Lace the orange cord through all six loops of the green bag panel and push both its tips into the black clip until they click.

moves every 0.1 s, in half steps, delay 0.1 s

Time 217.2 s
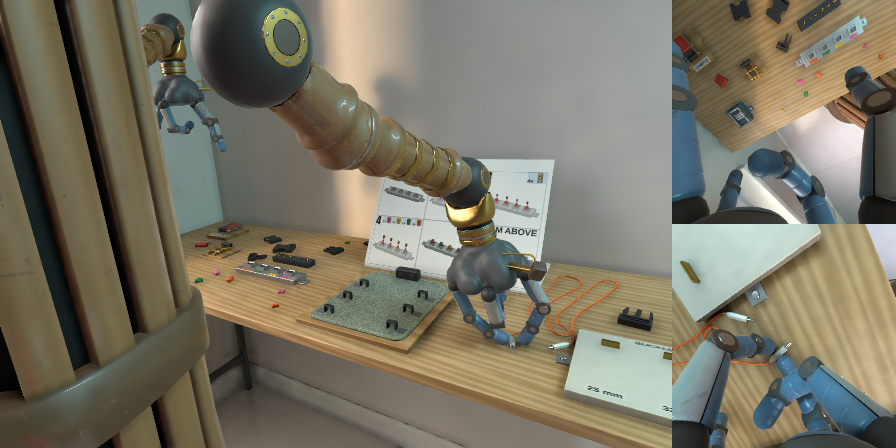C516 R564604410523597492409525533011t500470677i474500614m500500672r360500661e481487352 L400521528500600500594500465195t500610679i644500659m500390679r526500614e384484431

hold
R499502497
Rm499502501
R501498498
Rm499504503
Rm500504503
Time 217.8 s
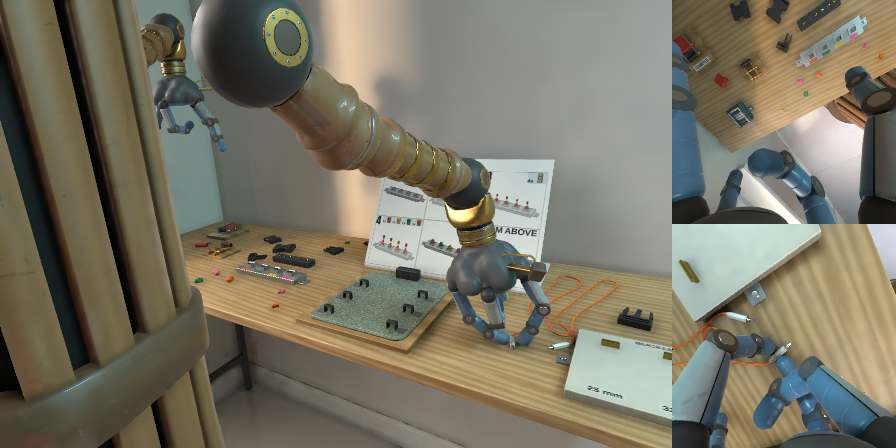C516 R564604410523597492409525533011t500470677i474500614m500501672r360500661e482487352 L400521528500600500594500465195t500610679i644500659m500390679r526500614e384484431

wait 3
Rt500505501m500502502
hold
Rm501501501
Rt500502499
Rt500505496
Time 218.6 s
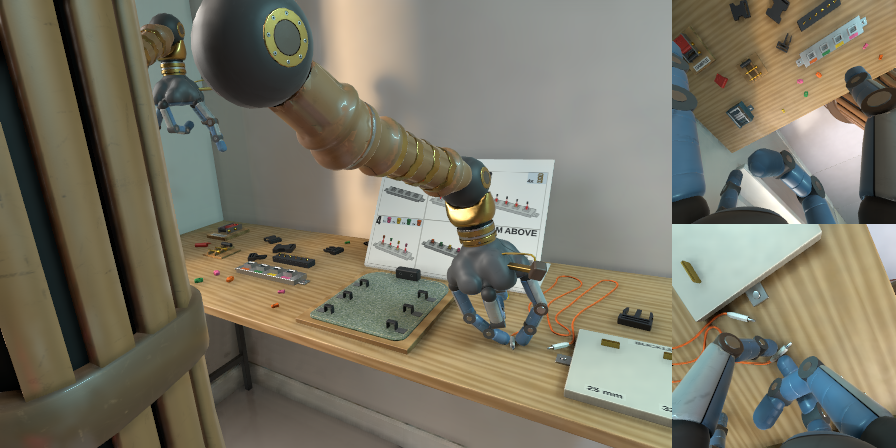C516 R564604411523597492409525533008t500474678i474500614m500501673r360500661e482487352 L400521528500600500594500465195t500610679i644500659m500390679r526500614e384484431

Rt500505495
Rt500503497m500502500
R499500497t500499500
Rt500501499
Rm500502501
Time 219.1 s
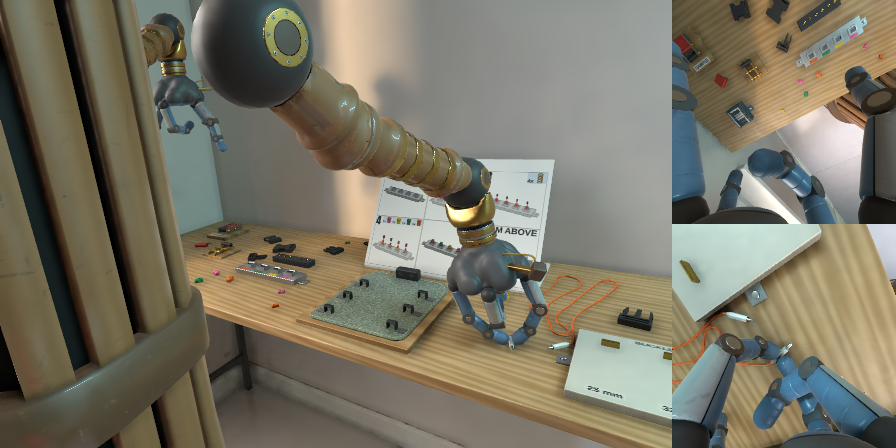C516 R564604410523597492409525533004t500478674i474500614m500501672r360500661e482487352 L400521529500600500594500465195t500610679i644500659m500390679r526500614e384484431

Rm500502502
Rm500501502
Rt500499501m500500502
Rt500498502
Rt500497503m499500502
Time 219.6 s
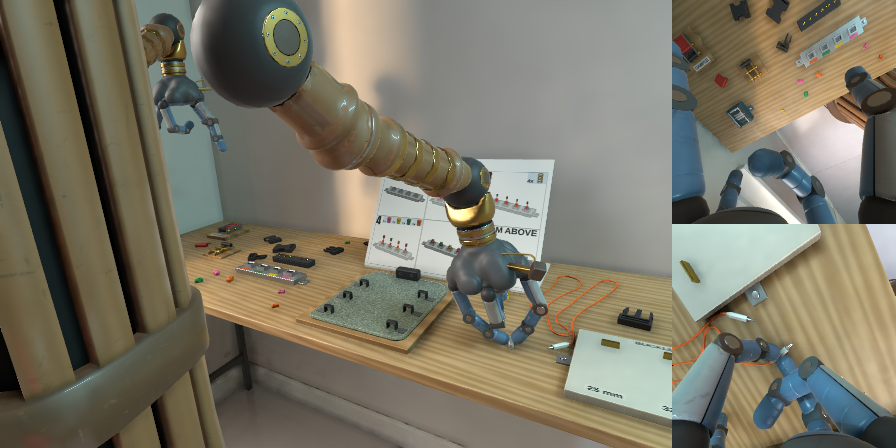C516 R564604410523597492409525533002t500479673i474500614m500501672r360500661e481487352 L400521528500600500594500465195t500610679i644500659m500390679r526500614e384484431

Rt500506502m499501501
Rt500509499
Rt500511496m500504500
Rt500513492m500506501
Rt500512492
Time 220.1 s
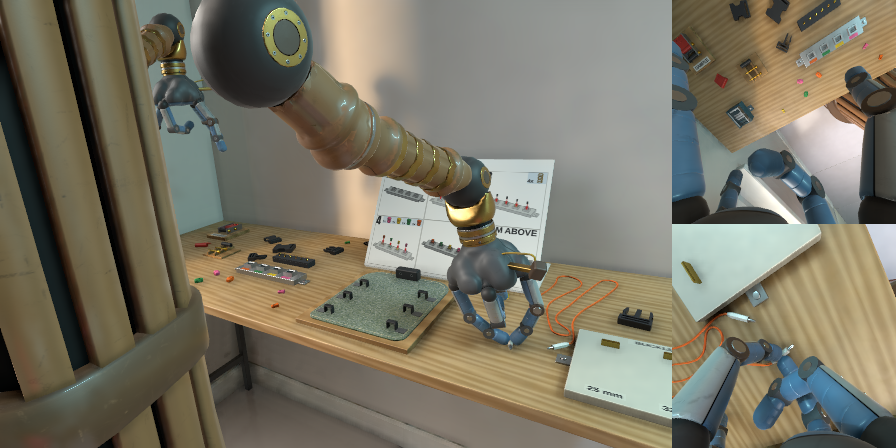C516 R564604410523597492409525533000t500484675i474500614m500502673r360500661e481487352 L400521528500600500594500465195t500610679i644500659m500390679r526500614e384484431

Rt500512492m500502500
Rt500510492m500498499
Rt500505496m500494498
Rt500502498m500492498
hold
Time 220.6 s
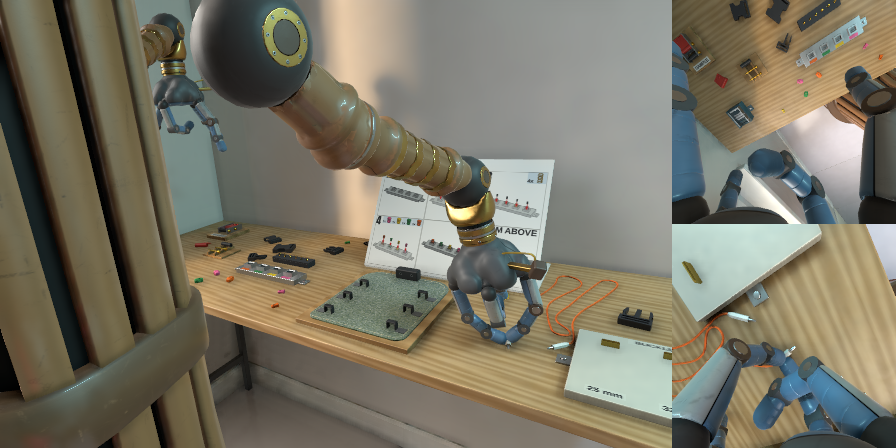C516 R564603411523597492409525533000t500489672i474500614m500505673r360500661e481487352 L400521528500600500594500465195t500610679i644500659m500390679r526500614e384484431

hold
hold
hold
hold
R501502498
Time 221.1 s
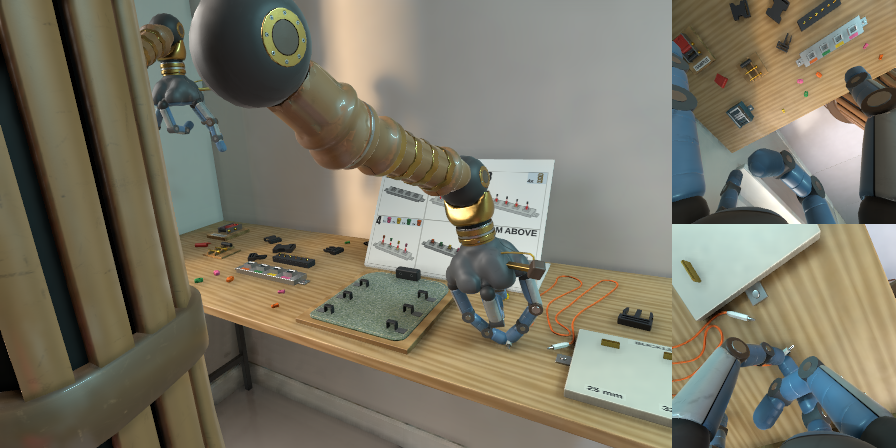C516 R564603411523597492409525533000t500488672i474500614m500503674r360500661e481487352 L400521529500600500594500465195t500610679i644500659m500390679r526500614e384484431

hold
hold
R501500498
hold
R501500498t500500501m500498498
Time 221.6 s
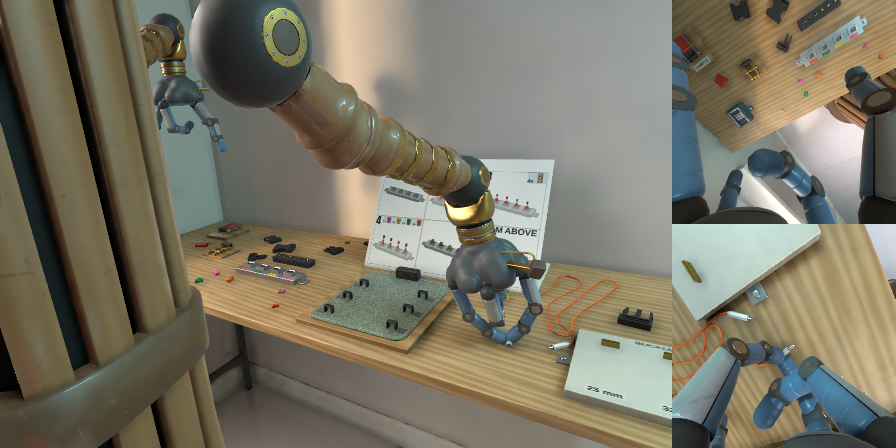C516 R564603411523597492409525533000t500487672i474500614m500503674r360500661e481487352 L400521529500600500594500465195t500610679i644500659m500390679r526500614e384484431

R501498498t500502499m500496496
Rt500502497
R501498498t500503496m500495495
R501496498t500501498
Rt500500502m500498499
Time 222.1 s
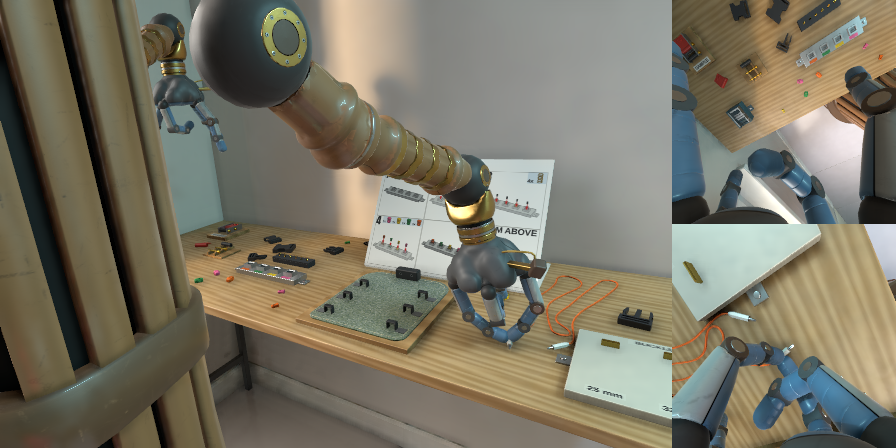C516 R564603411523597492409525533000t500487672i474500614m500501671r360500661e481487352 L400521528500600500594500465195t500610679i644500659m500390679r526500614e384484431

R498496499t500505498m500498500
R498494499t500507496m500498502
Rt500502500m500499501
Rt500498502m500499499
Rt500497503
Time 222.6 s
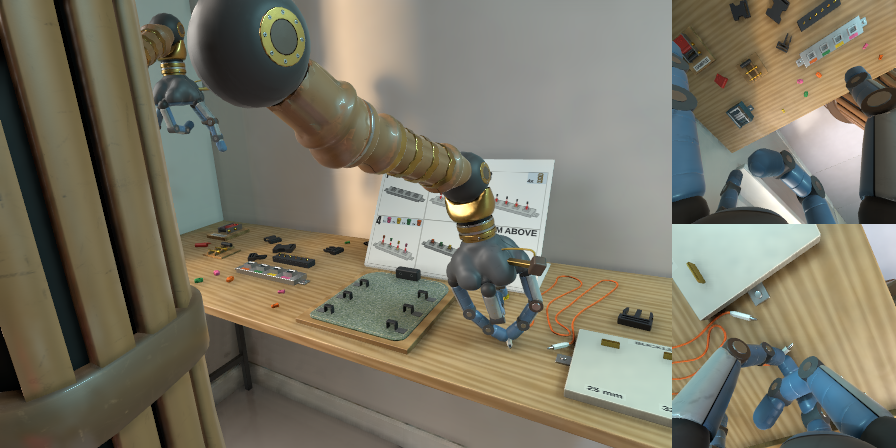C516 R564602411523597492409525533000t500488673i474500614m500502674r360500661e481487352 L400520528500600500594500465195t500610679i644500659m500390679r526500614e384484431

Rt500496503
Rt500497503
Rt500497503
hold
hold
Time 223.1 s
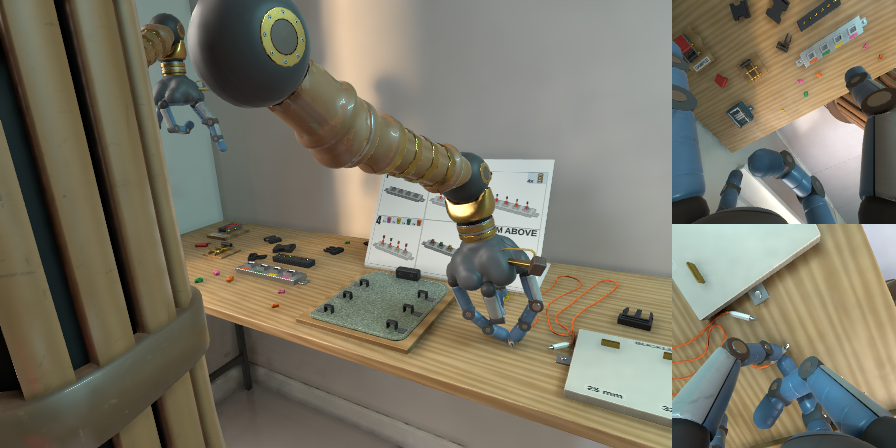C516 R564602411523597492409525533000t500482677i474500614m500501672r360500661e481487352 L400521528500600500594500465195t500610679i644500659m500390679r526500614e384484431

hold
hold
hold
hold
hold
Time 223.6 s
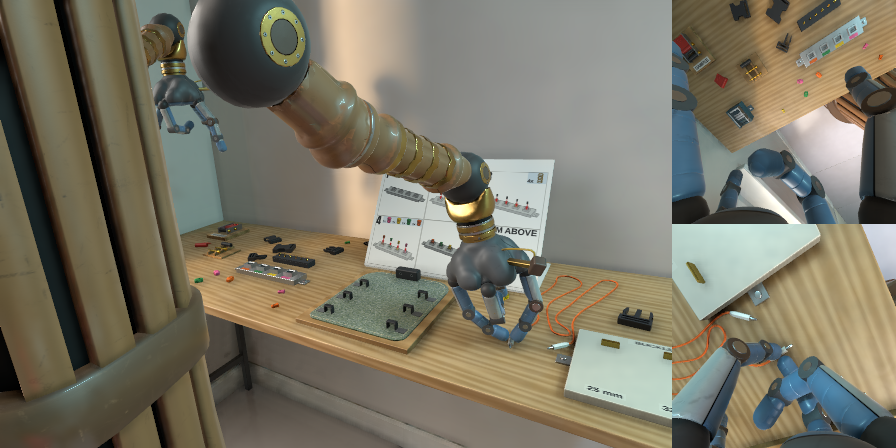C516 R564602411523597492409525533000t500482678i474500614m500501672r360500661e481487352 L400521528500600500594500465195t500610679i644500659m500390679r526500614e384484431

R499494497
R499484497
R501476498502500505500
R501470498503500510500
R503468497505500515500
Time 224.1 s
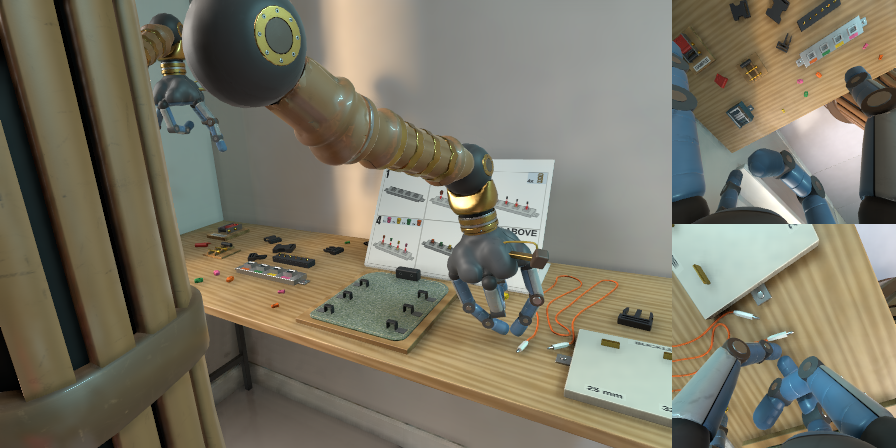C516 R564598411521598493408522533000t500482678i474500614m500501672r360500661e480487351 L400521528500600500594500465195t500610679i644500659m500390679r526500614e384484431

R505468498508500518500
R505468498507500520500
R504468495507500520500
R503474497507500516500
R503482497504500512500
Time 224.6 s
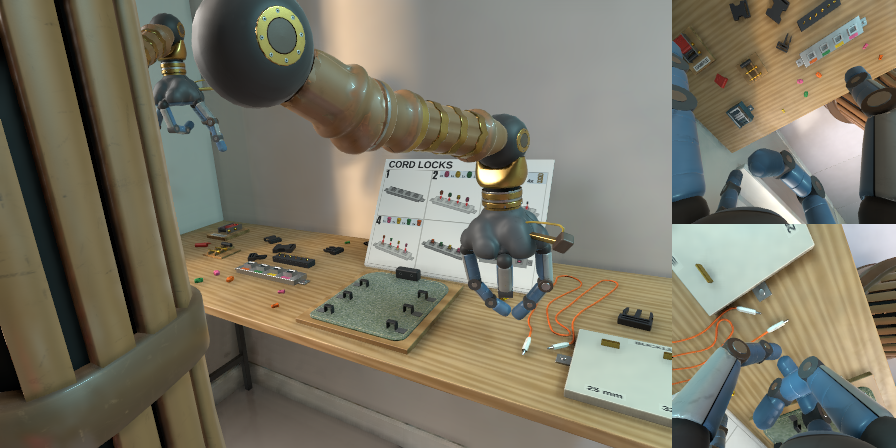C516 R565589410504600499406505534000t500482678i474500614m500501672r360500661e482487352 L400521529500600500594500465195t500610679i644500659m500390679r526500614e384484431

R503490499
hold
R499498497
hold
hold
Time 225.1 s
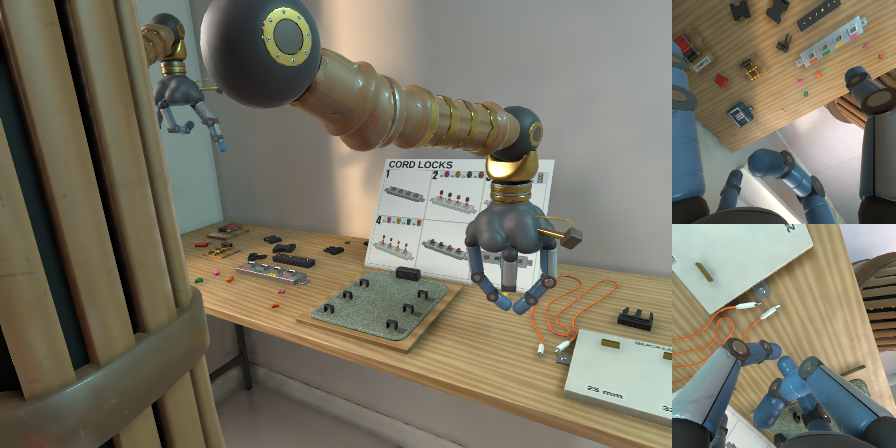C516 R565588411500600500406500534000t500482678i474500614m500501672r360500661e483488353 L400521529500600500594500465195t500610679i644500659m500390679r526500614e384484431

hold
R499500497
R500502496
hold
hold
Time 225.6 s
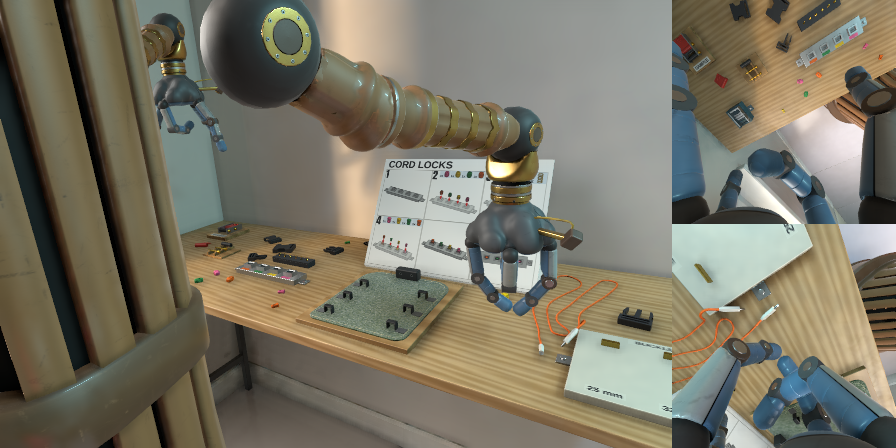C516 R565588410500600500406500534000t500482678i474500614m500501672r360500661e483488353 L400521528500600500594500465195t500610679i644500659m500390679r526500614e384484431

hold
Rt500493501i507500521m500511504r516500511
Ri550500565m500524507r537500518
R500498500m500522506r540500516
Rr529500508
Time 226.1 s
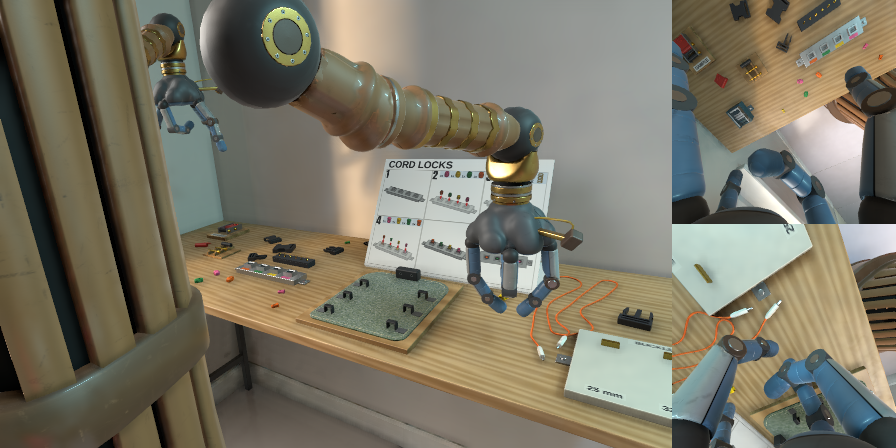C516 R565588410500600500406500534020t500476679i495500658m500515677r384500674e483488353 L400521528500600500594500465195t500610679i644500659m500390679r526500614e384484431

Rr517500502
R499498497r514500501
Ri502500501r513500500
Rr513500500
Rr512500500
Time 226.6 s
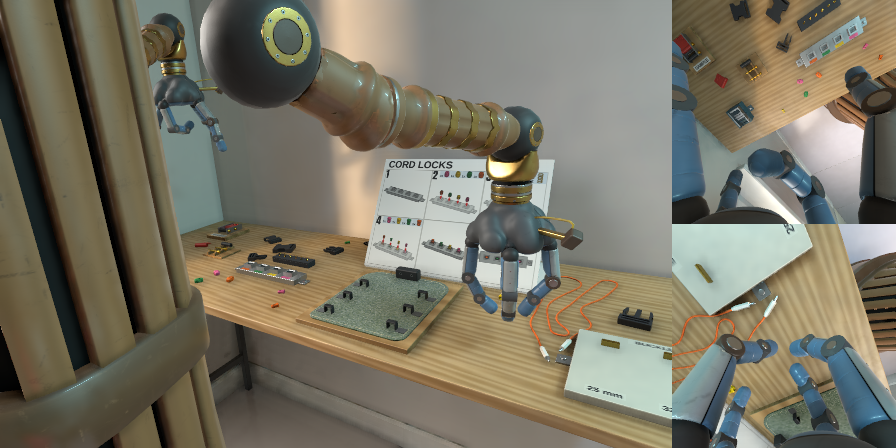C516 R565588410500600500406500534030t500475679i524500679m500525679r414500679e483488353 L400521528500600500594500465195t500610679i644500659m500390679r526500614e384484431

Rr513500500
Rr512500500
Rr512500500
Rr512500500
Rr512500500
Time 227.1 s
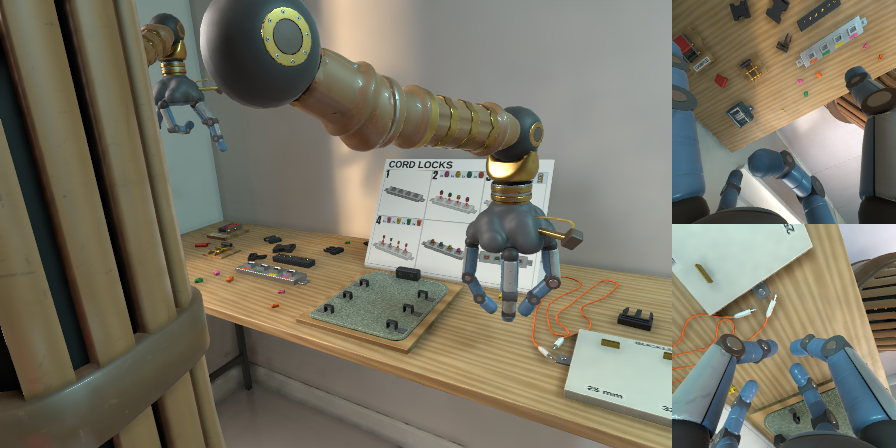C516 R565588410500600500406500534030t500475679i524500679m500525679r432500679e483488353 L400521528500600500594500465195t500610679i644500659m500390679r526500614e384484431

Rr512500500
Rr512500500
Rr512500500
Rr512500500
Rr512500500
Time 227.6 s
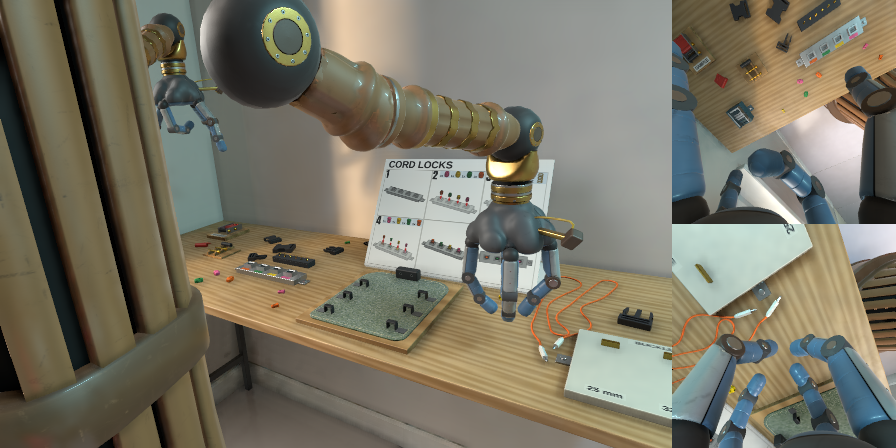C516 R565588410500600500406500534030t500475679i524500679m500525679r450500679e483488353 L400521528500600500594500465195t500610679i644500659m500390679r526500614e384484431

Rr512500500
Rr512500500
Rr512500500
Rr512500500
Rt500503498i496500498m500496498r502500498
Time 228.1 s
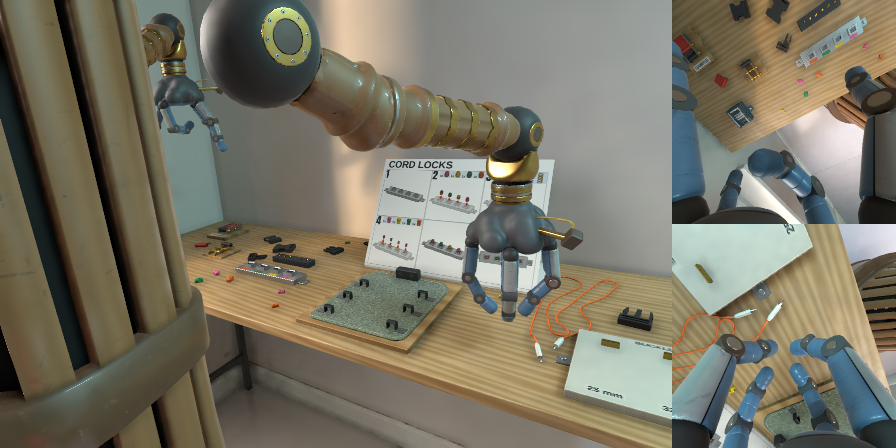C516 R565588410500600500406500534030t500475679i524500679m500525679r468500679e483488353 L400521528500600500594500465195t500610679i644500659m500390679r526500614e384484431

Rt500501500i501500500m500500499r502500500
Ri501500500m500501500r504500500
Rt500499501i502500501m500502501
Rt500499500r504500500
hold
